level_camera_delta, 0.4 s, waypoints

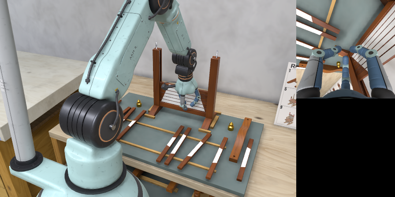R 154 642 1047, 11 98 19, 46 -22 86, 25, tips 0 -21 146, 17 10 146, -17 10 146. Base. Camera 787, -1 50 87, 100 3 0

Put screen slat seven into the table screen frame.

R494601496514501489499t500500500i500500500m500500500 B500500500
